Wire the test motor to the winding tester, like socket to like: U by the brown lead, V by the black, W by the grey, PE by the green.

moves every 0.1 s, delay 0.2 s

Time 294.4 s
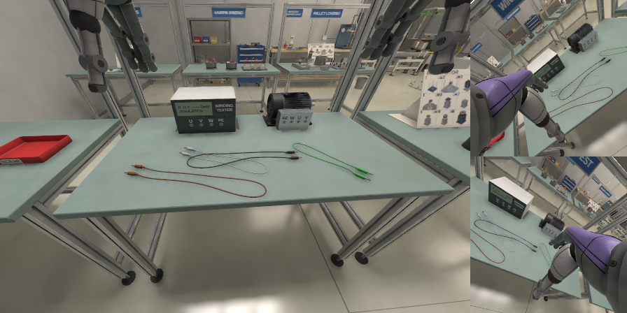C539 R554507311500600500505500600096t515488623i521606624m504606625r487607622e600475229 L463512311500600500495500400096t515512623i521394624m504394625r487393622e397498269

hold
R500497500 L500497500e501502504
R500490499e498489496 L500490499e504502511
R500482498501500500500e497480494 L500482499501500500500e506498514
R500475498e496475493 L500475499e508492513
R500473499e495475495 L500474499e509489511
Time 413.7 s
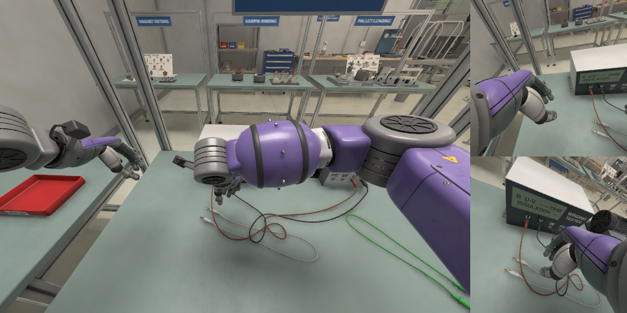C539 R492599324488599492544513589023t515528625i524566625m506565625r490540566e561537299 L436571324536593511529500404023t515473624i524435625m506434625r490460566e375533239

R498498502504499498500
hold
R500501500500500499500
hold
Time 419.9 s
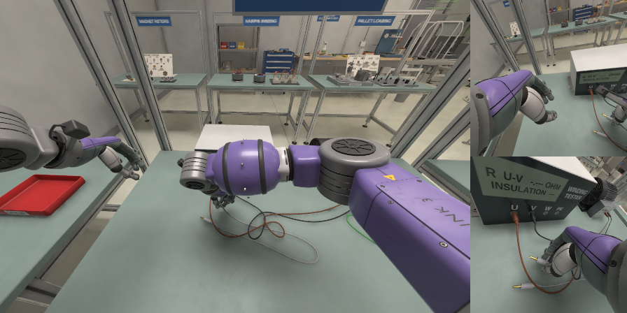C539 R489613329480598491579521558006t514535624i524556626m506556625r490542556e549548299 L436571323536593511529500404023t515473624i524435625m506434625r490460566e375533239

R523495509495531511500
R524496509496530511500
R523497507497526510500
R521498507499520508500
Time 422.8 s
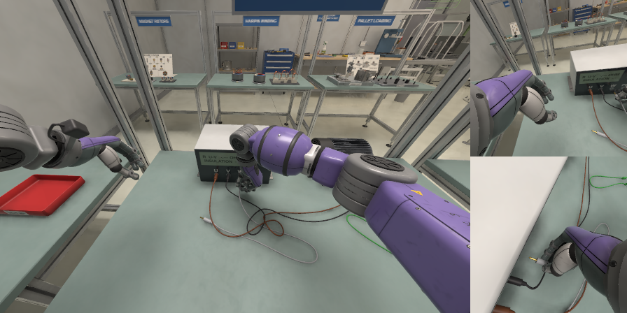C539 R507617350451587510585550481005t514536625i525555626m506556625r490543556e560554297 L436571323536593511529500404023t515473624i524435625m506434625r490460566e374533239

R500500507
R501500506
R501500505
R500500504
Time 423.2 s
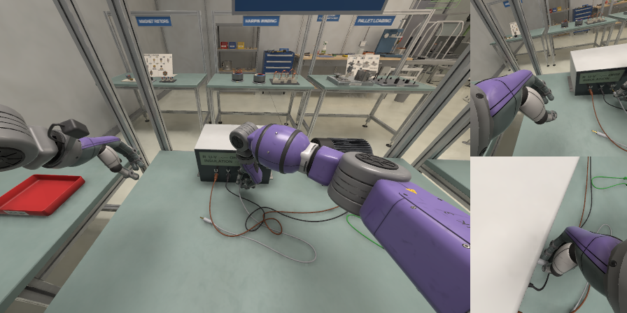C539 R507616353451587511585550481005t514536625i525555626m506556625r490543556e558554297 L436571323536593511529500404023t515473624i524435625m506434625r490460566e374533239

R500499504
R500499505
R500500505
R500500503
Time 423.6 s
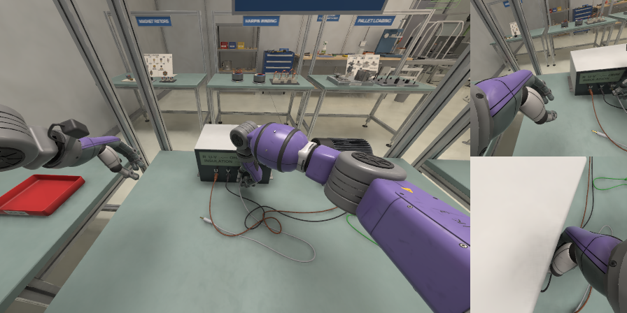C539 R507616355451587511585550481005t514536625i524556626m506556625r490543556e556554297 L436571323536593511529500404023t515473624i524435625m506434625r490460566e374533239

hold
hold
R500499504t504522491i497487495m499489495
R500499507t504523491
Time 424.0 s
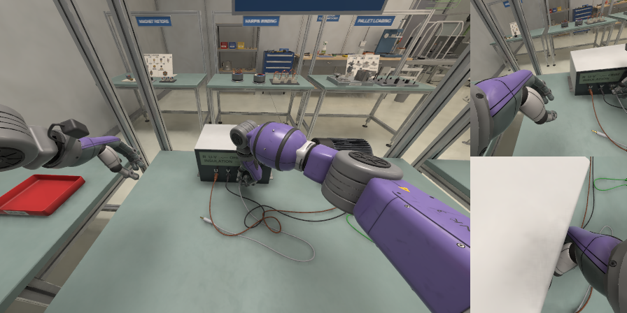C539 R507616356451587511585550481005t513536625i524556626m506556625r490543556e555553298 L436571323536593511529500404023t515473624i524435625m506434625r490460566e374533239

R499499508
R499499507
R499498507
R499498508t505523491
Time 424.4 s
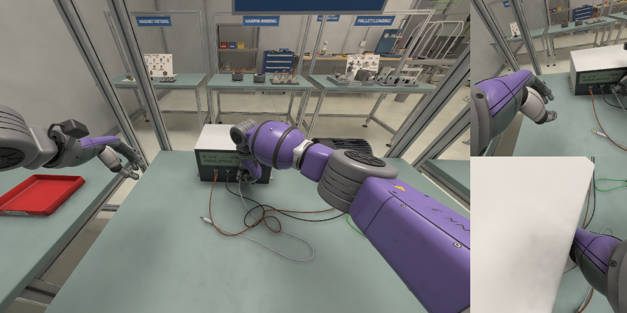C539 R507616358451587511585550481005t513536624i525555626m505556626r490543556e553553298 L436571323536593511529500404023t515473624i524435625m506434625r490460566e374533239

R499499509
R498499509
hold
hold
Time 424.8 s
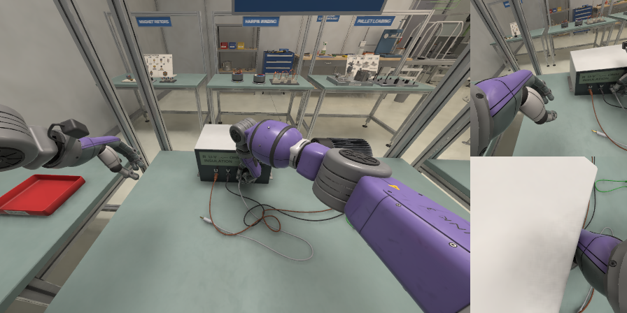C539 R507616360451587511585550480004t512537624i525556626m505556626r490543556e550553298 L436570323536593511529500404023t515473624i524435625m506434625r490460566e374533239

hold
R499499502
R500500499
R501500497
R501501496e507498500
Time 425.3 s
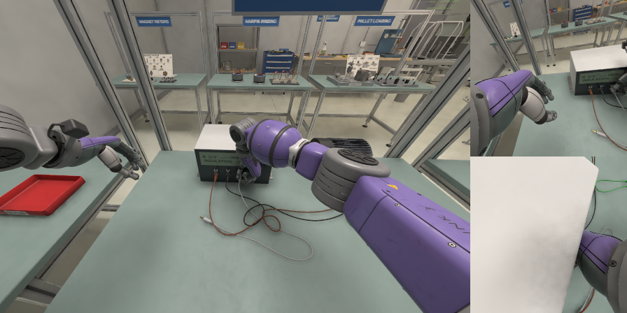C539 R507616360452587511585550481004t512537624i525556626m505556626r490543556e550553298 L436570323536593511529500404023t515473624i524435625m506434625r490460566e374533239

hold
R500500497
hold
hold
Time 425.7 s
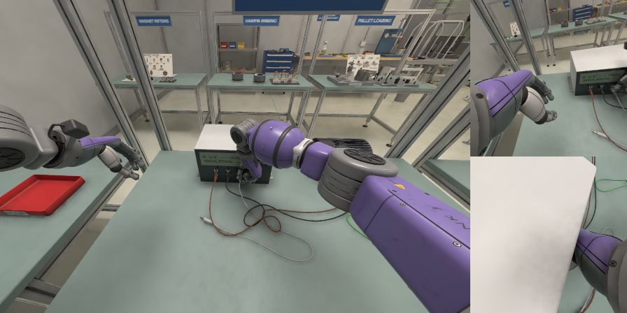C539 R507616359451587512584550481004t514536624i525555626m505556626r490543556e553552298 L436571323536593511529500404023t515473624i524435625m506434625r490460566e374533239

hold
R501499497t503516494i497492496m500494496r500500502
R501498498t501502498i499503499m501504499r500498506
R502497498t501490501i501512501m501511501r500497507
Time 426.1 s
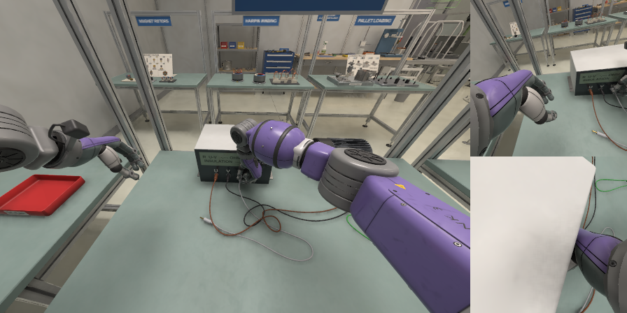C539 R508616359451587512584550481003t514537624i525555626m505555625r490543556e553552298 L436571323536593511529500404023t515473624i524435625m506434625r490460566e374533239

R503493495t500485502i500513501m501513502r500500506
R505486491500498499500t500487502i500509500r500500505
R503481482500491496500t500494501
R499479475499483493500t500498500r500499502
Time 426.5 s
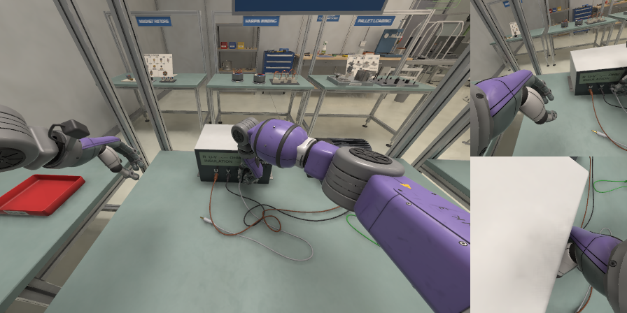C539 R508614357451587512584550481015t515533624i525562626m506563625r490540563e556551298 L436571323536593511529500404023t515473624i524435625m506434625r490460566e375533239

R492483471500476491500
R486489469501472490500
R482494470502471489500e495489502
R480497473503472489500
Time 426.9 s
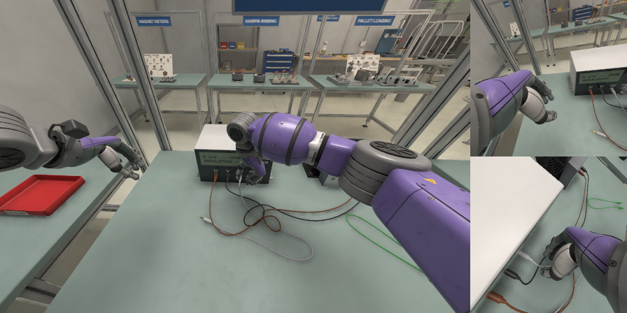C539 R508606347458591501591542502023t515528624i524566625m507566625r490540566e562548298 L436571323536593511529500404023t515473624i524435625m506434625r490460566e374533239

R479499473504470489500
R479501473505471490500
R478502472507471491500
R478503472508472492500e488493502
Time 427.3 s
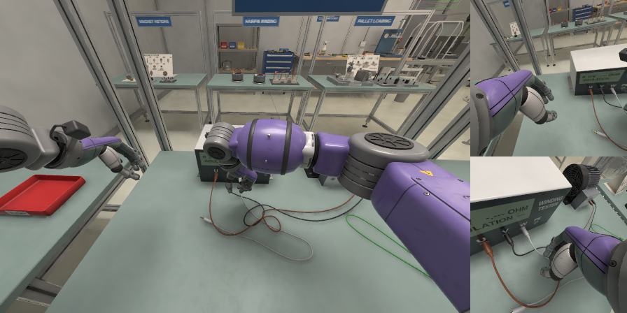C539 R500605334476597491586525544023t515528624i524566625m507566625r490540566e559544299 L436571324536593511529500404023t515473624i524435625m506434625r490460566e375533239

R478505471508473494500e487494502
R478507472508475495500e486498502
R484510479506482496500e488502501
R490512487504488498500e492504500
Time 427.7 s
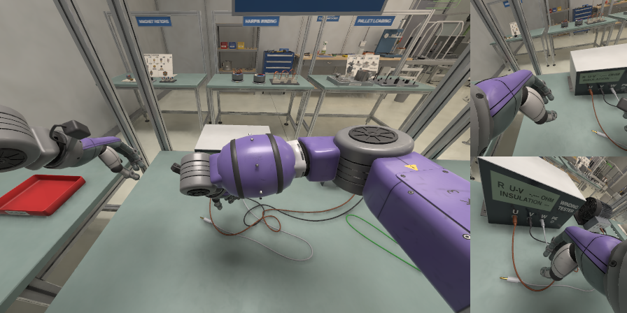C539 R491606322492600496561508579023t515528624i524566625m507566625r490540566e553542300 L436571324536593511529500404023t515473624i524435625m506434625r490460566e374533239

R496510495502494500500
R499506498500497500500
R500503500500499500500
hold
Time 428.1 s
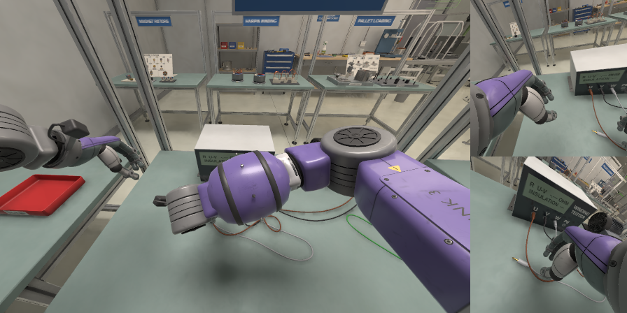C539 R486610315496600502544500590023t515528624i524566625m507566625r490540566e549543300 L436571323536593511529500404023t515473624i524435625m506434625r490460566e374533239

hold
R500500500500500500500
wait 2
R497510504
R493520507
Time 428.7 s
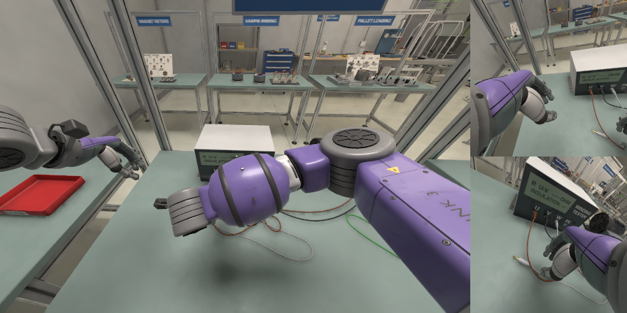C539 R486611315496600502543500590023t515528624i524566625m507566625r490540566e549543300 L436571323536593511529500404023t515473624i524435625m506434625r490460566e374533239

R492526507
R493528506e491514497
R496525504e493512497
R498519502
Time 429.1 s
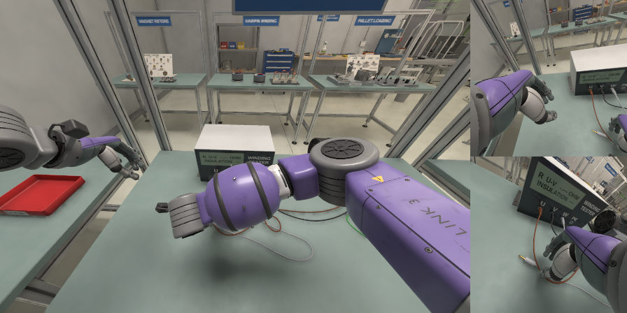C539 R484620318496600502543500590023t515528624i524566625m507566625r490540566e546548299 L436571323536593511529500404023t515473624i524435625m506434625r490460566e375533239

R495511502
R491503504e495508497
R492500503e497509497
R495500502e499508498
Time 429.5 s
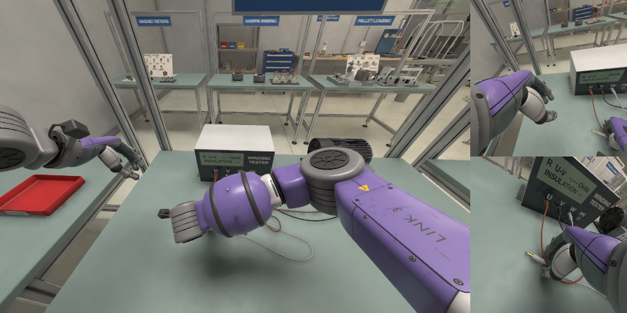C539 R481627320496600502543500591023t515528624i524566625m507566625r490540566e543553298 L436571323536593511529500404023t515473624i524435625m506434625r490460566e374533239

Re501508498
R499500501
hold
hold
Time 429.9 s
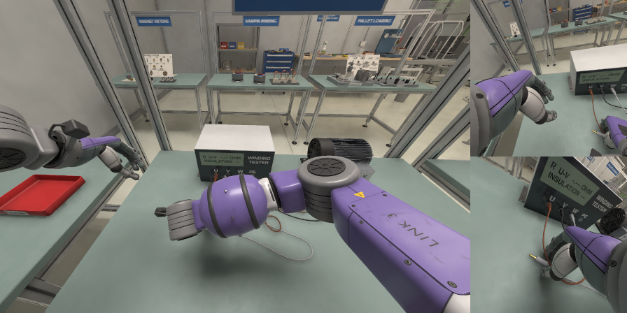C539 R480627320496600502543500590023t515528624i524566625m507566625r490540566e543557297 L436571323536593511529500404023t515473624i524435625m506434625r490460566e374533239

hold
Rt500505500i500496500m500495500
hold
Ri500496500m500495500
Rt500504500i500496500m500495500
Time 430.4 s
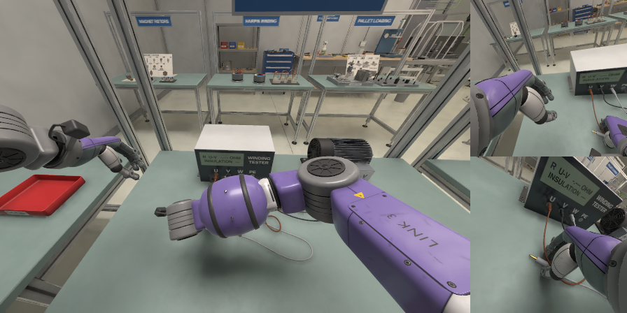C539 R479627321496600502543500590019t515530624i524564625m507564625r490540566e542557297 L436571323536593511529500404023t515473624i524435625m506434625r490460566e374533239

Rt500504500i500496500m500495500
Rt500504500i500496500m500495500
Rt500504500i500495500m500495500
Rt500502500i499499500m500499500
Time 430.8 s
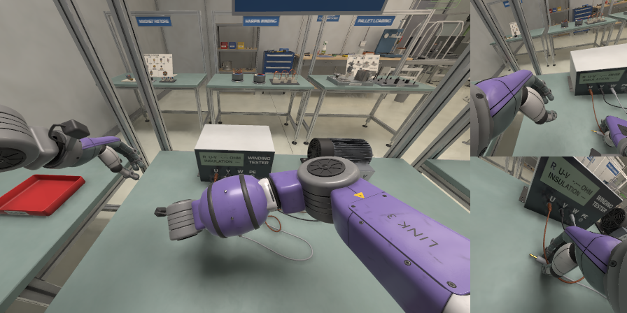C539 R479627321496600502543500590009t515534624i524559625m507558625r490540566e542557297 L436571323536593511529500404023t515473624i524435625m506434625r490460566e374533239

R500501499t500508498i499496499m499496498r500500499
R500502499t501514496i498494498m499493497r500500497
Rt501515495i499492498m499492497
R500501500r500500497
